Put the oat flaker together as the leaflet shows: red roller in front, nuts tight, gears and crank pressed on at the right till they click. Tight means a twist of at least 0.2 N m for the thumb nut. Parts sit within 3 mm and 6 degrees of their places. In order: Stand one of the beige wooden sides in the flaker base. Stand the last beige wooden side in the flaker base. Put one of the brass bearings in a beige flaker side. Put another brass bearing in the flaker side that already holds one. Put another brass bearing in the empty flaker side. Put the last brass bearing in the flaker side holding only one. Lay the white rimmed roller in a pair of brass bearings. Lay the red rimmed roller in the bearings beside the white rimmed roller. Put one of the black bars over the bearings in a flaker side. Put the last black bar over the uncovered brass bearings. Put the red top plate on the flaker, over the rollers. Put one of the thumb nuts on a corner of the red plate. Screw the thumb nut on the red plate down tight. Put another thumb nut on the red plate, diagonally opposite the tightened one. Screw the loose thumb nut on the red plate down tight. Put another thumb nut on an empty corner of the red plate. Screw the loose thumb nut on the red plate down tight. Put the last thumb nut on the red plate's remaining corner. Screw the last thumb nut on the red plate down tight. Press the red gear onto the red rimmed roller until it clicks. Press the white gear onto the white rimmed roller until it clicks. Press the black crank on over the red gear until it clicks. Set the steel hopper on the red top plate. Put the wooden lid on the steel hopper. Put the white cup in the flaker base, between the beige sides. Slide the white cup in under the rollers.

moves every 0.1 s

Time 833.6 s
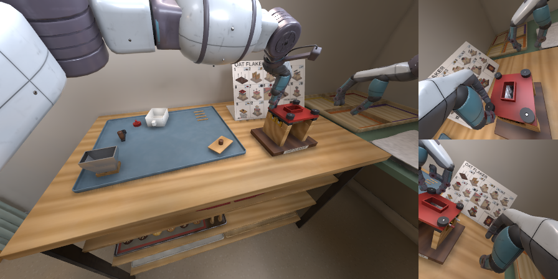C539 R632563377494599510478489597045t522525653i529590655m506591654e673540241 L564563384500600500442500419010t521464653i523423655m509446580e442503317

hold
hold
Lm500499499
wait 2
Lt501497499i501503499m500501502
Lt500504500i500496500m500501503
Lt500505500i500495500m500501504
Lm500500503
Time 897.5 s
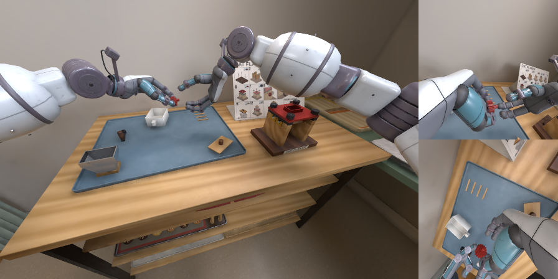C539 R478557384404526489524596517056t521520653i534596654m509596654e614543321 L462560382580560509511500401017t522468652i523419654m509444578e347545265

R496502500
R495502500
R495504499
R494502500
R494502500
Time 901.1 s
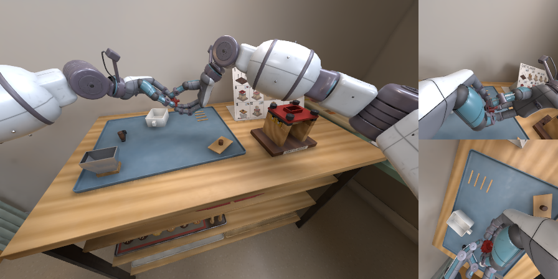C539 R467562383404526489524596517033t522530653i534585654m509583654e607545324 L462560382580560509511500401017t522468653i524419654m509444578e347545265

Rt499500500i500496500m500495500
Ri500496500m500495500
Ri500496501m500500499
Ri500496501m500501500
Ri500495500
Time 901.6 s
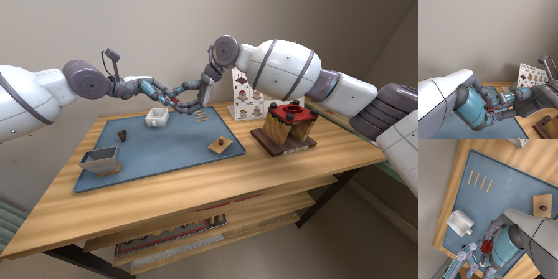C539 R467562383404526489524596517030t521530653i534579655m509580654e607545324 L462560382580560509511500401017t522468653i524419654m509444578e347545265

Ri500493499
Rt500502499i500498499m500499499
Rt501506499i499497499m500497499
Rt501508499i499497499m500497499
Rt500506499i499497499
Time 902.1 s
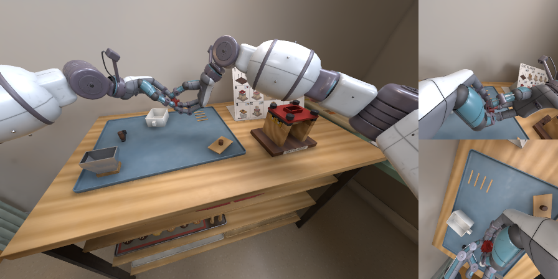C539 R467562383404526489524596517027t522531653i534577655m509580654e607545324 L462560382580560509511500401017t522468653i524419654m509444578e347545265

Rt500507499i499496499 Lt502491498
Rt500507499i499495499m500497499
hold
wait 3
Lt500496499i500504499
Lt500501500i500501500
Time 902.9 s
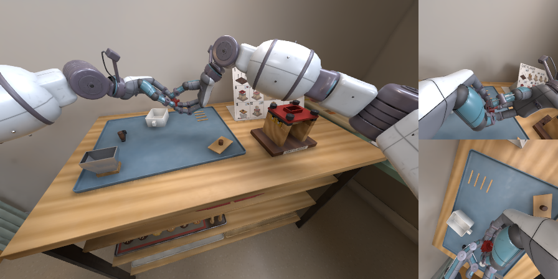C539 R467562383404526489524596517026t521532653i534577655m509580654e607545324 L462560382580560509511500401017t522469653i523419654m509444578e347545265

Li500499500
hold
Lt501500500i500499500
Lt500501500i500498500
Lt500505500i499494500m500500501
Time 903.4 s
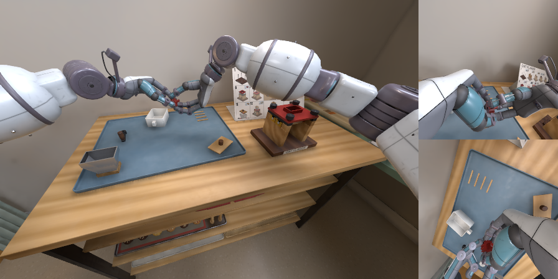C539 R467562383404526489524596517026t521532653i534577655m509580654e607545324 L462560382580560509511500401020t522471653i523416655m509444578e347545265

Lt500509500i499490500m500501507
Lt499510500i498489500
Lt500506500m500500507
Lm500500507
Lm500500507
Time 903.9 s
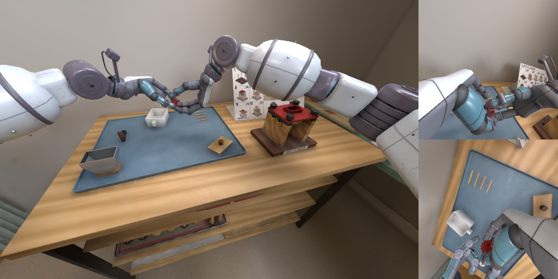C539 R467562383404526489524596517026t521531653i534577655m509580654e607545324 L462560382580560509511500401035t522480653i521405655m509445587e347545265

Li500499500
Lm500500503
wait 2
L499500500t499500500
L497499499
L493497499
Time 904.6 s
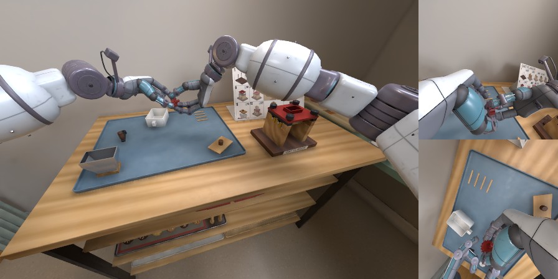C539 R467562383404526489524596517026t521531653i534577655m509580654e607545324 L461560382580560509511500401036t521481653i521404655m509446593e346545264

L491496499
L490496499
L489497499
L487496499
L487495499
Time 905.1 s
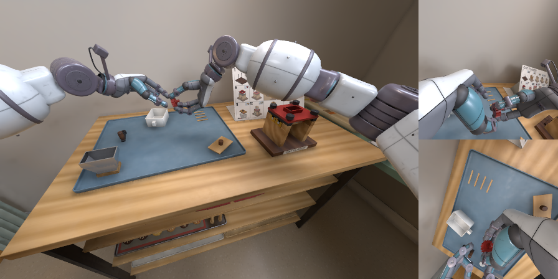C539 R467562383404526489524596517026t521531653i534577655m509580654e607545324 L455558382580560509511500401036t521481653i521404655m509446593e344545261

L487495499e496496492
Rt502508499 L487496499
L488496499
L490497499
L493498500
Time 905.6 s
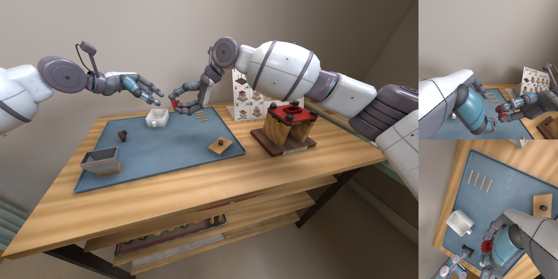C539 R467562383404526489524596517026t521532654i534577655m509580654e607545324 L449556381580560509511500401036t521481653i521404655m509446593e343544258

L496499499
hold
hold
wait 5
Lt506497501i500495500m500500501
Lt535480499i501476498m499501518
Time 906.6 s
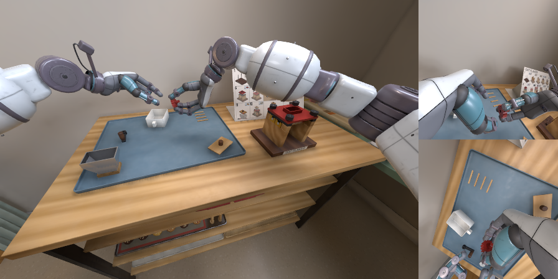C539 R467562383404526489524596517026t521532654i534577655m509580654e607545324 L449556381580560509511500401036t525479654i521401655m509446594e342544257

Lt561453484i505449488m497464555
Lt561429462i512437476m497399553
Lt527419446i511447470m499375516
Lt491433451i511470477m501406482
Lt480461471
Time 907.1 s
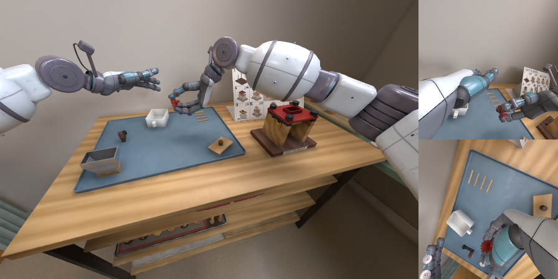C539 R467562383404526489524596517026t521532654i534577655m509580654e607545324 L449556381580560509511500401037t584381596i535326623m506321636e342544257

Lt492488490i502501501m500492493
Lt496507507i493528523m499527516
Lt493526516i489569536m499585518
Lt479543516i490598527m501618478
Lt464554503i497587508m503594445
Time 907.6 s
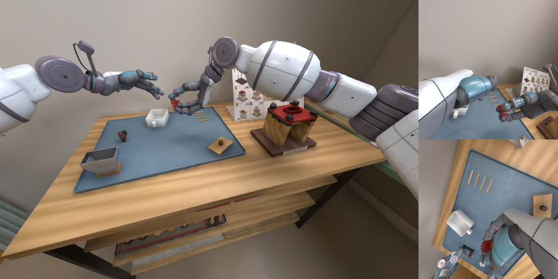C539 R467562383404526489524596517026t521532654i534577655m509580654e607545324 L449556381580560509511500401000t562406609i524407659m507425635e342545257

Lt465545493i501550496m502543446
hold
Lt486513495i500504499m501501492
Lt489505495i500498501
R502499500 Lt490504495m500500498
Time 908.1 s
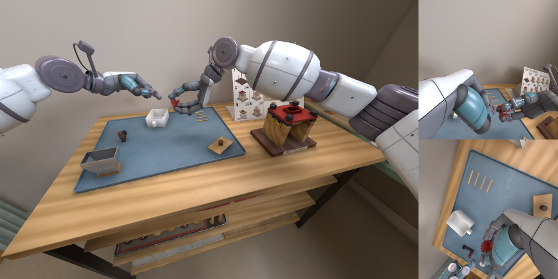C539 R467562383404526489524596517026t521532654i534577655m509580654e607545324 L449556381580560509511500401000t534445605i526438654m509446594e342545257

R504497500 Lt496501496i500502499
R508495499501500500500 Lt498500498
R512494498502499499500 Lt498500497
R516492498 L500500500t499498497i500499500
R520489497502499499500 Lt499498497
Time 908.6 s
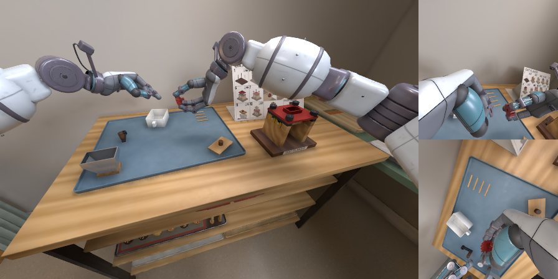C539 R473559382404527489525595519026t522532654i534577655m509580654e611544323 L449556381580560509511500401000t531448602i526442653m508446593e342545257

R523488497502498498500t500507498i500496499e516491491 Lt499497497
R524487497502498498500
R523487497502498498500
R522489498503498498500
R522490498
